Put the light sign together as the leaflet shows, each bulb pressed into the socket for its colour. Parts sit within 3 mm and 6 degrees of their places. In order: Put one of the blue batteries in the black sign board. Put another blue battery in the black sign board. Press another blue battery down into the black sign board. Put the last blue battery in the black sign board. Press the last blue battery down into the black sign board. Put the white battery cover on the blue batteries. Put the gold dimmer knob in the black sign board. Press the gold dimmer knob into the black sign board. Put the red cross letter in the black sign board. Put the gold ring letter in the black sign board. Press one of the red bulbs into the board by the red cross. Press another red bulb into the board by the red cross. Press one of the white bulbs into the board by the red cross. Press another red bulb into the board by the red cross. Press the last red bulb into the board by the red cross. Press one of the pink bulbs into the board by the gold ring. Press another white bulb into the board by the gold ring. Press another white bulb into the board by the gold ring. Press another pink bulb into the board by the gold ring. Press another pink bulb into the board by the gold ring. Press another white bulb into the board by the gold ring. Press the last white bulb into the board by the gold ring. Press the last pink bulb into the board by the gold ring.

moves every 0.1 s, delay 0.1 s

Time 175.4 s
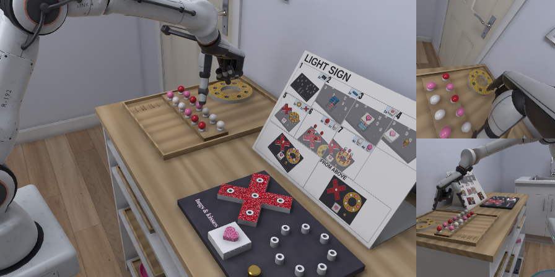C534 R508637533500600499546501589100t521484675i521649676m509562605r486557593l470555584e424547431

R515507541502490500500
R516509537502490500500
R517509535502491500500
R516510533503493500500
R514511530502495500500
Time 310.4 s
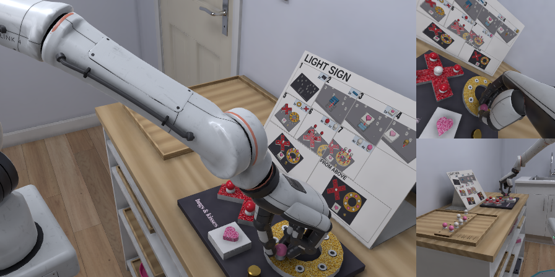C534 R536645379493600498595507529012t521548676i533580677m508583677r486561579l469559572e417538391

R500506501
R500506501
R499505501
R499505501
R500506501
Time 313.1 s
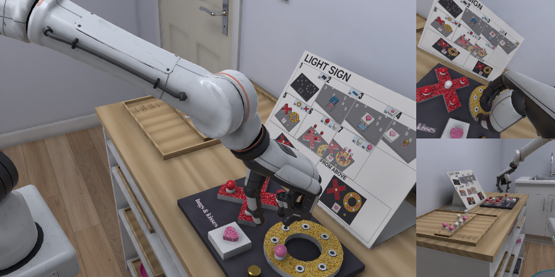C534 R532635392493600498595507530031t521540677i533592678m509592678r486557594l470556584e409535395

R485497549501497499500l500500501
R486498549501497500500
R485499549501497500500
R485499548501497499500
R485499548501497499500
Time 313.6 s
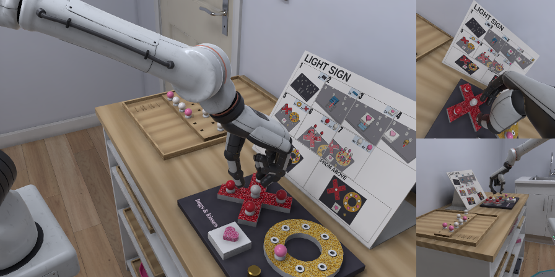C534 R524634419495600498594505535031t521540677i533592678m509592678r486557594l470556585e400534399

R486499550502497500500
R488499548502497500500
R487499547501497499500
R486498548501498499500
R486498549502498499500
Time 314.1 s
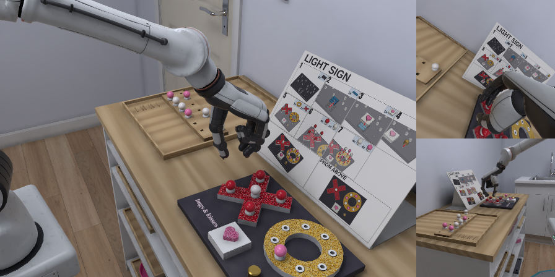C534 R517634446497600498592504540031t521540677i533592678m509592678r486557594l470556585e396534400

R487498550502497499500
R487499549502497500500
R488500547502497500500
R489501547501497499500
R489500548501497499500
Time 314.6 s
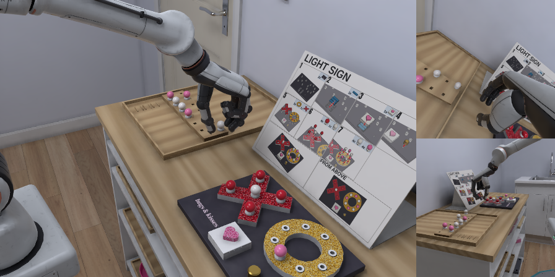C534 R509633473498600499590502544031t521540677i533592678m509592678r486557594l470556585e399534404

R488501548502497500500
R490503547502497499500
R492505546502497499500
R491506547
R490507546
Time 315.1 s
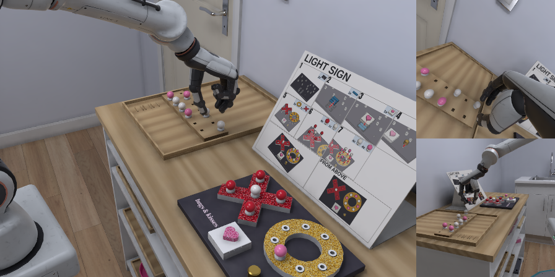C534 R504635500500600500587500548031t521540677i533592678m509592678r486557594l470556585e405536413

R491510540
R492513532
R495514519
R497514509
R499508502
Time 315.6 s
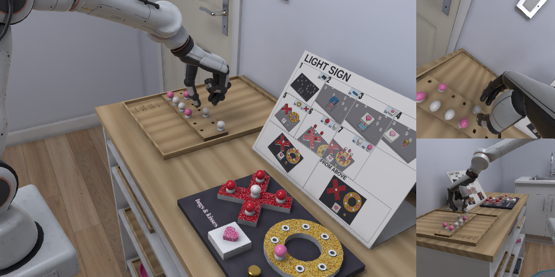C534 R499641520499600500587501549031t521540677i533592678m509592678r486557594l470556585e411540424

R500502499
hold
hold
hold
hold
R500499498
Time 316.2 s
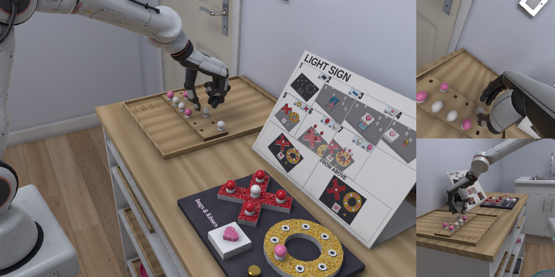C534 R499644520500600501587500549031t521540677i533592678m509592678r486557594l470556585e412540425

R500499497
hold
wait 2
R499500499
R499502499
R499504499
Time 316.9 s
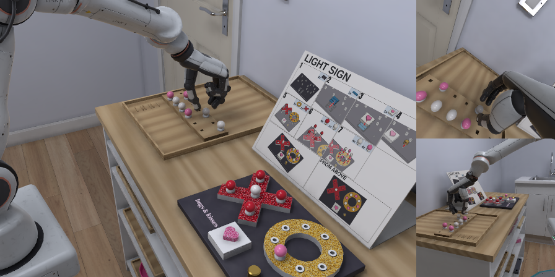C534 R499644520500600501587500549031t521540677i533592678m509592678r486557594l470556585e411540425

R500505500
R500505500
R500505499
R499505498
R500503499
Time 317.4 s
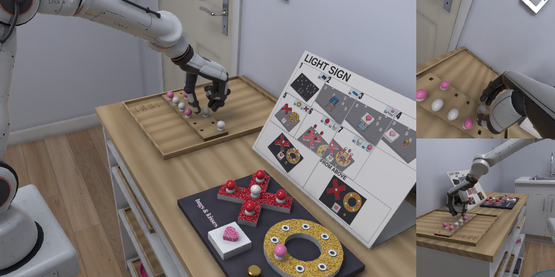C534 R499647520499600501587500549031t521540677i533592678m509592678r486557594l470556585e412541426

R500502499
hold
hold
hold
hold
Rt500502500i500498500m500498500
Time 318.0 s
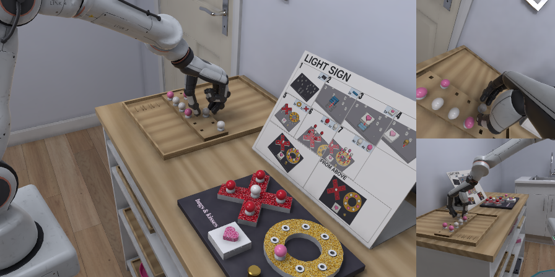C534 R499649520500600501587500549031t521540677i533592678m509592678r486557594l470556585e413541426

Rt500505500i500495500m500495500
hold
Rt500504500i500495500m500495500
Rt500504500i500495500m500495500
Rt500504500i500495500m500495500
Rt500504500i500495500m500499500
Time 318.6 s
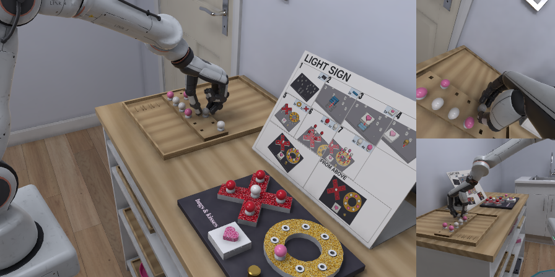C534 R499649520500600501587500549018t521546677i534585678m509586678r486557594l470556585e413541426

Rt501506498i500497499m499497498r500500499l501500499
Rt502514495i499494497m499493496r500500496l501500496
Rt502516495i498493497m499492497
Rt501513496m500494498r500500496l501501496
Rt501513496i498492497r500500496l501501496
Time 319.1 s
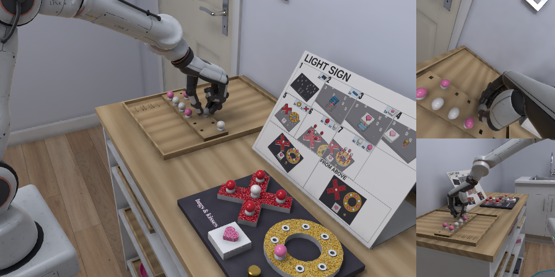C534 R499649520500600501587500549013t522549676i534584678m508583677r486557591l470556581e413541426

Rr500500496
Rr500501496l500501497
Rt501514496m500494498r500501496l500501497
hold
R499497499t501515495i499491497m500493497r500501496l500501497
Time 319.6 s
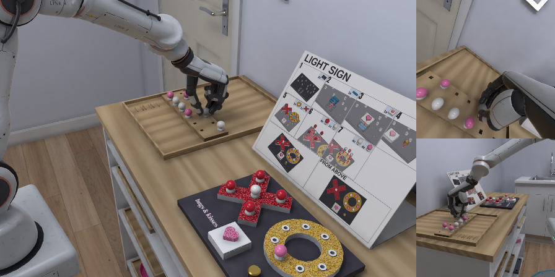C534 R499649520500600501587500549013t521549676i533584678m509583677r486557584l470558576e413541426

R499496500t501516495
R500494500r499502498l500501498
R500493499r499502499l500501499
R499493499t501517495r499502499
R499494499i498491497m500492497r500502499
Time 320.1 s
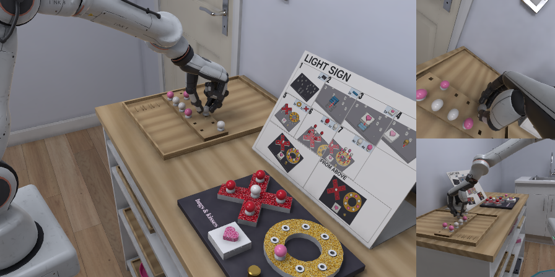C534 R499647520500600501587500549012t521549676i534583677m509583677r486559580l469559573e412541426

R500494499t501518494
R500493498
R500493498t501519494i497490497m499491496
R500494499
R499494499
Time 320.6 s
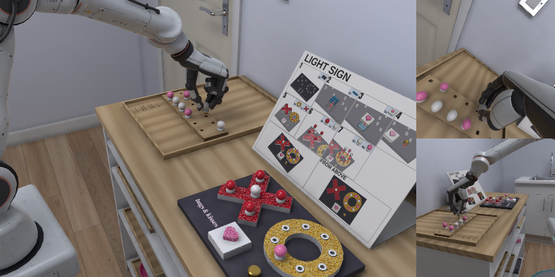C534 R499644520500600501587500549012t521550676i534583678m509583678r486561580l469560572e411540425

R499493499
R500492499
R500493499
R500493499
hold
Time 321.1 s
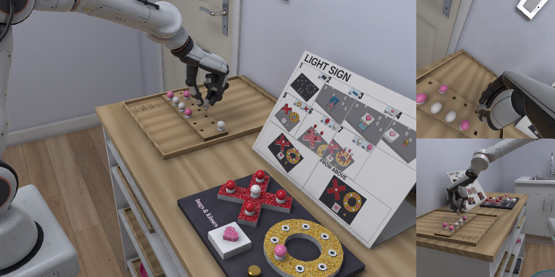C534 R499641520500600501587500549012t521550676i533583678m509583677r486561580l469560572e411540424

hold
R499499498
hold
hold
R501494494
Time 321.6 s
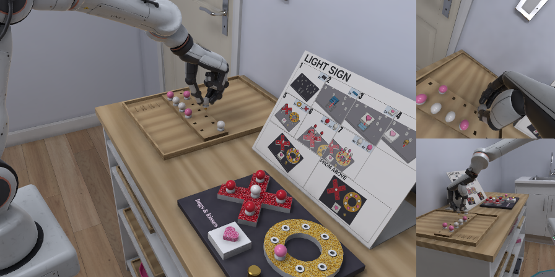C534 R499639520500600501587500549012t521550676i533583678m509583677r486561580l469560572e411540424

R503488487
R505484475
R506486464500501500500
R507488456
R507490452500502500500
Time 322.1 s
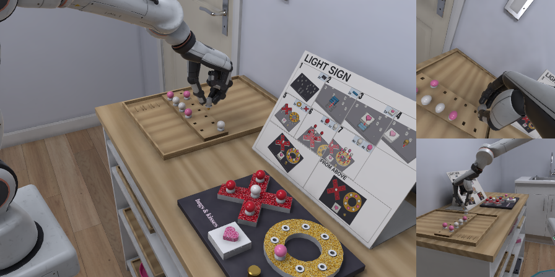C534 R502634508500600501588499548012t521550676i533583678m509583677r486561580l469560572e407537417

R507491451499503500500
R507494452499503501500
R507496452499503501500
R508497452499503500500
R509497452499503500500
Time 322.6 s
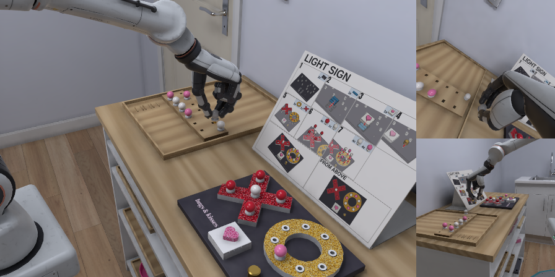C534 R506630482500600502590500544012t521550676i533583678m509583677r486561580l469560572e399534405

R510498454499503500500
R512498455499502500500
R513497453499502500500
R513498454499503500500
R513500455499503500500
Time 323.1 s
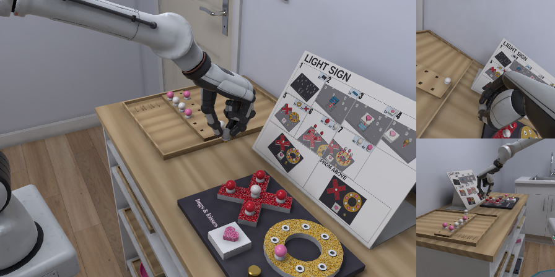C534 R513629456500600502592499540012t521550676i533583678m509583677r486561580l469560572e393533399

R514502454499503500500
R514501454499503500500
R514500454499503500500
R515499455499503500500
R515500456499503500500
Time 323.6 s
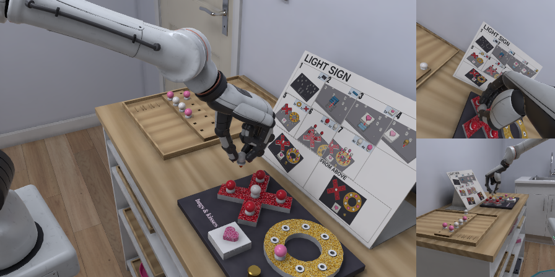C534 R521630432500600502594500535012t521550676i533583678m509583677r486561580l469560572e393533399

R515501454499503500500
R515503455499503500500
R515504456
R514504455499502499500
R512503455
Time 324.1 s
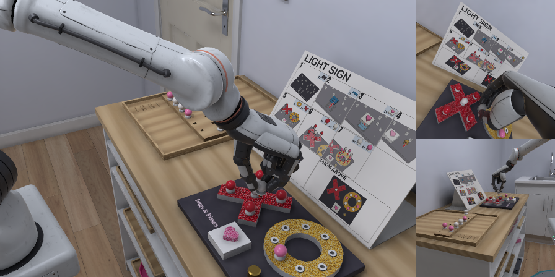C534 R530631407499600502595500531012t521550676i533583678m509583677r486561580l469560572e400534398

R510507461
R507514470499500500500
R505518481
R502517491
R499511498
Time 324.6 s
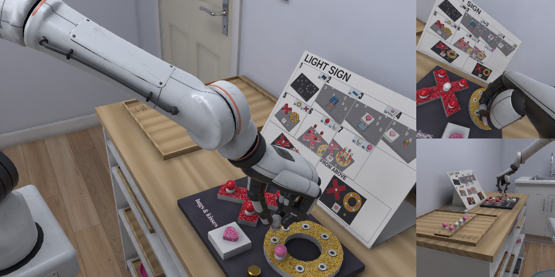C534 R535638390499600502595500530012t521550676i533583678m509583677r486561580l469560572e409536394

R499504500
hold
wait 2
R499499500i498489496
hold
R499499502
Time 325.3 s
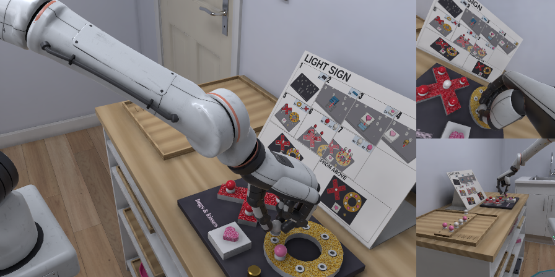C534 R535640390500600501595500530012t521550676i533583678m509583677r486561580l469560572e410536394

hold
hold
hold
R499500499
R499501499
R500502498
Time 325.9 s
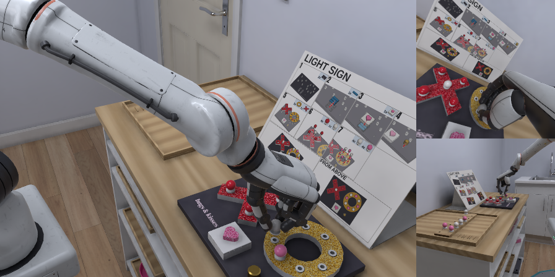C534 R535640390500600501595500530012t521550676i533583678m509583677r486561580l469560572e410536394

R500503498
R500503498
R499503500
hold
hold
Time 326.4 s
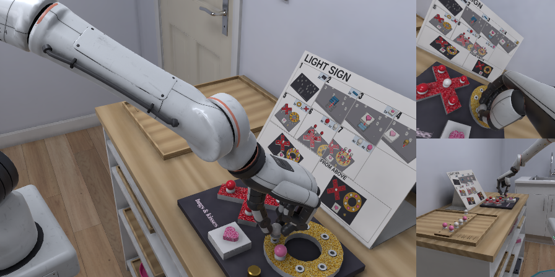C534 R535642390500600501595500530012t521550676i533583678m509583677r486561580l469560572e411536394

R500500500
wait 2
R499499500
R499500500
hold
R499501500
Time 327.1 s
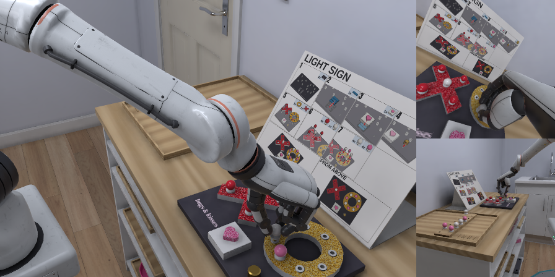C534 R535642390500600501595500530012t521550676i533583678m509583677r486561580l469560572e411536394

R499502500
hold
R499502499
R499502499
R499502499
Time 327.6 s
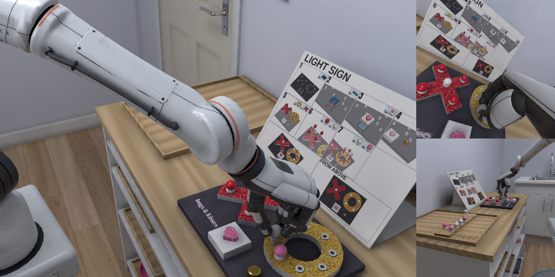C534 R535643390500600501595500530012t521550676i533583678m509583677r486561580l469560572e411536394

hold
hold
R499502500t501523492i497487495m500489495
Rt502525491i497485495m500488495
R499503500
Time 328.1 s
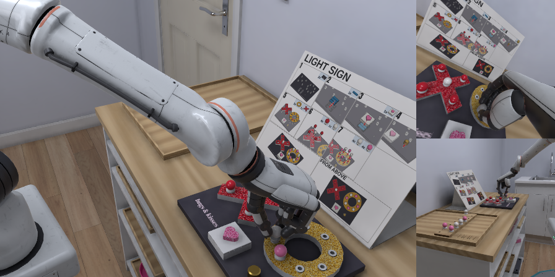C534 R535643390500600501595500530011t521550676i533582678m509583677r486561580l469560572e411536394

R499503500
R499504500i497486494
R499505500
R499505500
R499506500
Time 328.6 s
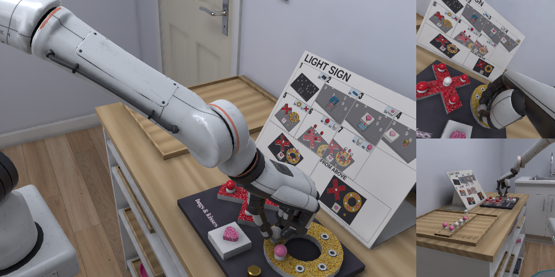C534 R535644390500600501595499530011t521550676i533582677m509582677r486561580l469560572e412536393

R499506500
R499506500
R499505500
R499506500
R499507500
hold
R499508500
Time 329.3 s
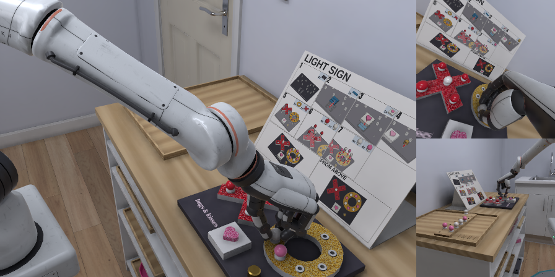C534 R535645390500600501595499530011t521550676i533582677m509582677r486561580l469560572e412536393

hold
Rt504527490i498488496m499488495
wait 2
R499505500t502518494i498492497m500492496
R499503500t500504499i499498499m500498499
R499501500t500499500i500501500m500501500
R499499500t500498500i500501500m500501500
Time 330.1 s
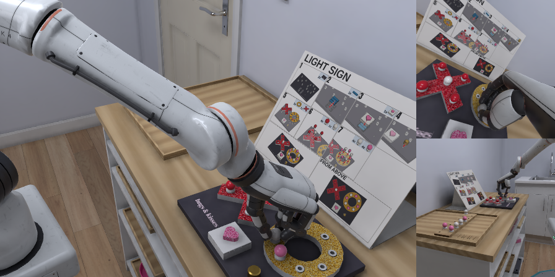C534 R535645390500600501595499530012t521549676i534583677m509583677r486561580l469560572e412536393

R499493500t500498500i500501500m500502500
R499487500t500498500i500502500m500502500
R499482500t500494500i500507500m500507500r500499502l500499502
R499482500t500494500r500498506l500500504
R500488500m500505500r500498505l500498505
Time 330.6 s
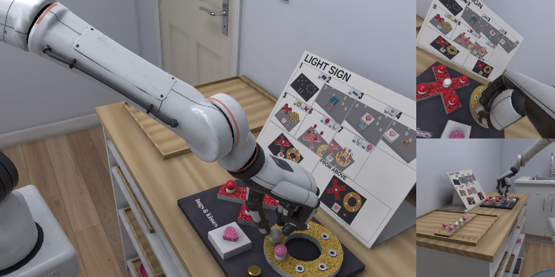C534 R535641390500600501595500530020t521545676i534587677m509587677r486560580l469559573e410536394

Rr500498509l501497508
Ri499501500
Rt501499501r500499506l500500502
R499498502l500500502
R497495509r500500502
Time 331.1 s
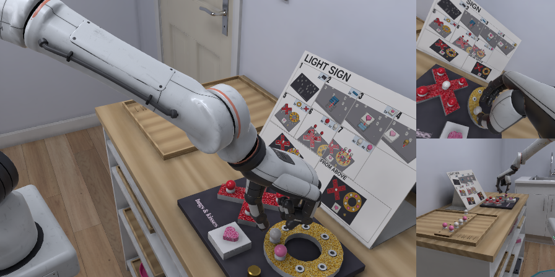C534 R535638390500600501595500530030t521541676i533592678m509592677r486557591l469556582e409536394

R495492518
R493492530l501499501
R490493538500499500500l501499501
R486496544500497500500
R484497546500497500500
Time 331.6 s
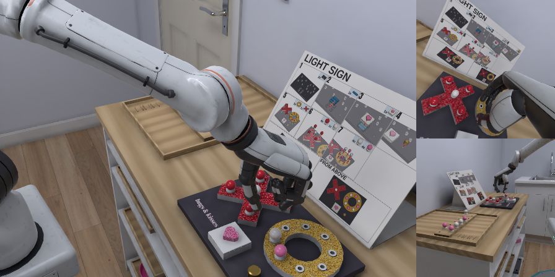C534 R532635402500600501595500530031t521540677i533592678m509592677r486557593l470555584e404535397

R483498545500497500500
R483498542501497500500
R483497542501496500500
R483497544501496501500
R484498544501497501500
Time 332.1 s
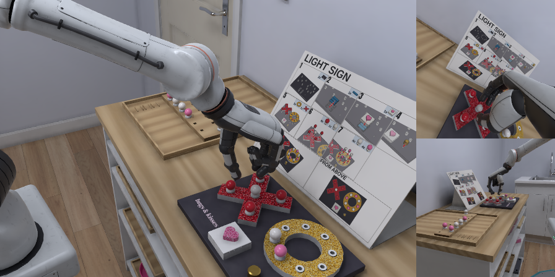C534 R523634426500600500593500536031t521540677i533592678m509592677r486557593l470555584e396534399

R484499545501497500500
R485500544501497500500
R486501544501497500500
R487501545501496501500
R488500546501496500500
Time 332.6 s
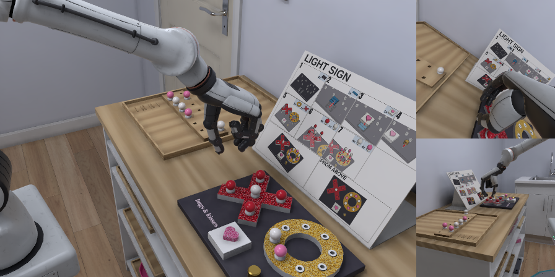C534 R514633450500600500591500541031t521540677i533592678m509592677r486557593l470555584e394533399

R491500546501497500500
R494501546501497500500
R499503546501497501500
R503505546501497500500
R504508546502497500500
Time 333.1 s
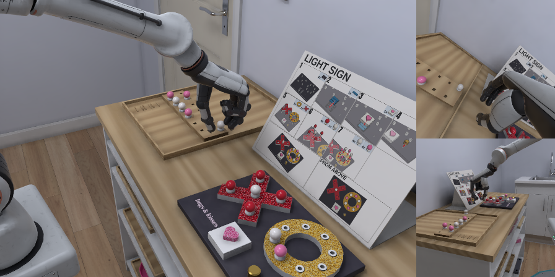C534 R510634476500600500589501546031t521540677i533592678m509592677r486557593l470555584e400534405

R503509544
R499510538
R496511529501500499500
R497513517
R499513509
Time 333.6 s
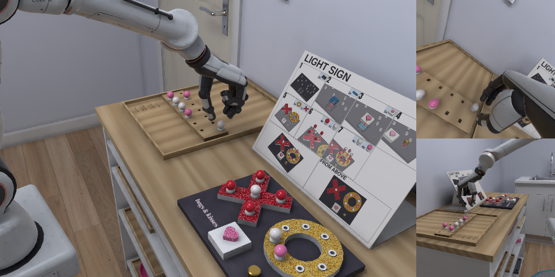C534 R510640498499600500587501549031t521540677i533592678m509592677r486557594l470555584e410537415

R499508502
hold
hold
hold
hold
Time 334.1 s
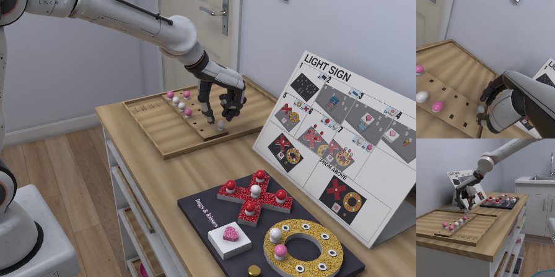C534 R509644501500600501587500549031t521540677i533592678m509592677r486557594l470555584e411538417

R500499498
hold
R500499498
hold
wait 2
R500501499
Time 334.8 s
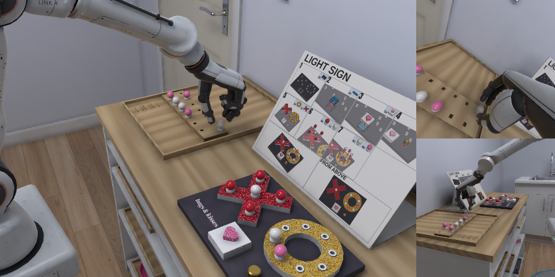C534 R510644501500600501587500549031t521540677i533592678m509592677r486557594l470555584e411538417

R500503499
R500504499
R500504499
R500505499
R500505499
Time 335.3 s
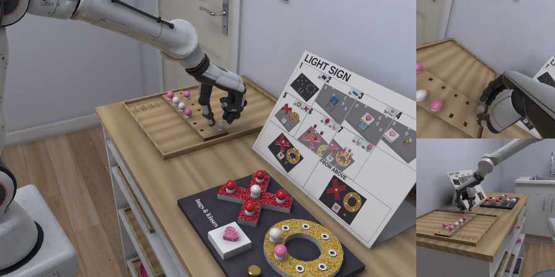C534 R510646500500600501587500549031t521540677i533592678m509592677r486557594l470555584e412538417

R499504499
R499503499
R500502499
R500501499
hold
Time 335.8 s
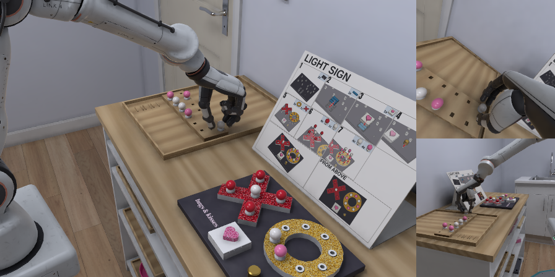C534 R510648500500600501587500549031t521540677i533592678m509592677r486557594l470555584e413539418

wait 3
Rt500504500i500499501m500498501
Rt500506500i500497501m500496501
Rt500506500i500495500m500496500
Rt500505500i500493500m500494500
Rt500505500i500494500m500494500
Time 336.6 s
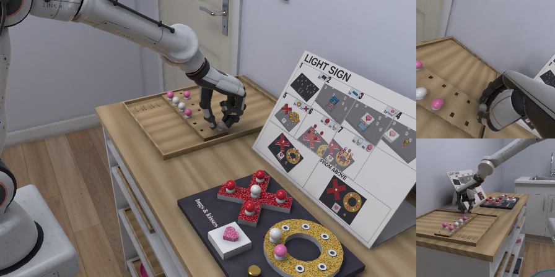C534 R510648500500600501587500549022t522546677i533589678m509589678r486557594l470555584e413539418

Rt500505500i500494500m500495500
Rt500504499i500497499m500498499
Rt501513496i499494498m500495497r500500497l500501498
Rt502521492i498491496m500491495r500500496l501501496
Rt502523492i498489496m499490495r500500496
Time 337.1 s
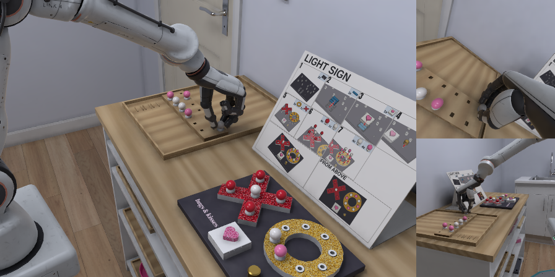C534 R510648500500600501587500549014t522549677i534584678m509584678r486557593l470555584e413539418

Ri498488496m499489495r500500496l501501496
Rr500500496l501501497
R500497499r499500496l500501497
R500495499m500490496r499501496l500501497
R499494499
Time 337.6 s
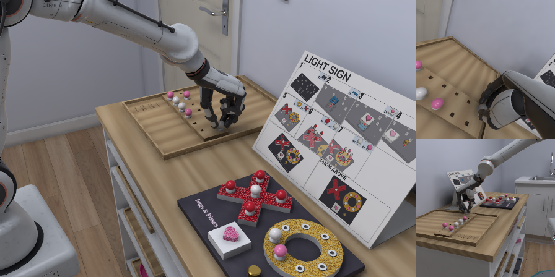C534 R510648500500600501587500549012t522550676i534583678m508583677r486557586l470557578e413539418

R499494499r500501496l500501497
R499494499
R499494499r500501497l500501497
R499493499
R499493499r500502499
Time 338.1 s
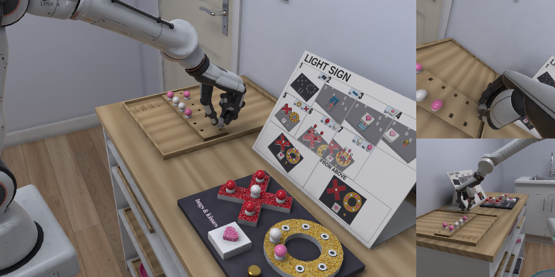C534 R510645500500600501587500549012t522550676i534583678m509583677r486558581l469559573e412538417

R499494499
R500494499r499502499
R500493499
R500493499
R500493499
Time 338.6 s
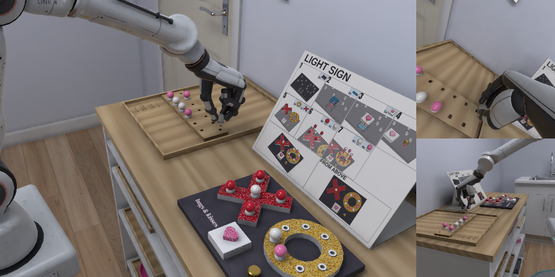C534 R510642500500600501587500549012t522550676i534583678m509583677r486560580l469559572e411538416

R499493499
R499493499
hold
R500498499
hold
